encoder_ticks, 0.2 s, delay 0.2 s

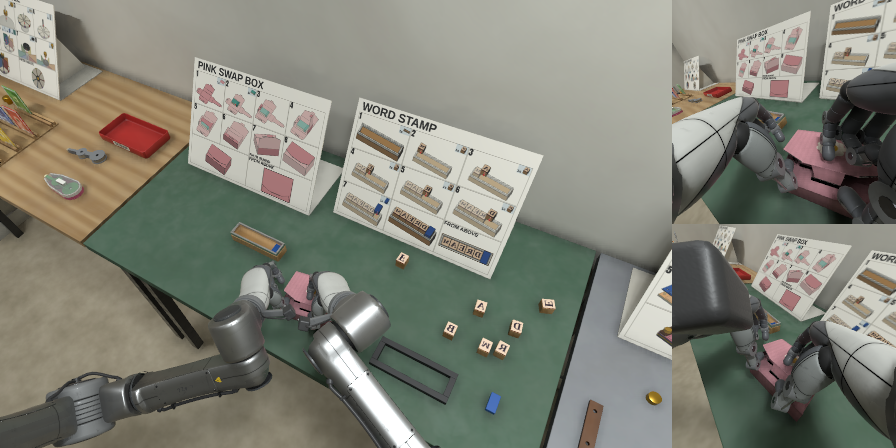R joints 30 30 -43 113 37 -62 44, 589 -14 68, -11 40 -91, 90 42 7, 14, tips 16 30 122, 18 73 123, 7 47 80, -11 43 71. L joints 24 13 -50 105 -24 -90 98, 615 59 56, 39 -20 -90, -76 -61 -20, 19, tips 15 -24 122, 18 -72 123, 7 -47 80, -11 -43 71. Torso joints 701. Base. Camera 220 -265 918, 55 26 -79, 36 -93 -6
2391,2384,1557,3332,2468,1338,2549,14,16,30,122,18,73,123,7,47,80,-11,43,71,2316,2201,1482,3246,1779,1019,3165,19,15,-24,122,18,-72,123,7,-47,80,-11,-43,71,701,0,0,2048

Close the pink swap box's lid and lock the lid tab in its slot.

2390,2383,1556,3329,2467,1341,2548,14,16,29,122,18,72,124,7,47,80,-11,43,71,2315,2200,1476,3229,1768,1030,3177,18,15,-26,124,17,-72,123,7,-47,80,-11,-44,72,700,0,0,2048
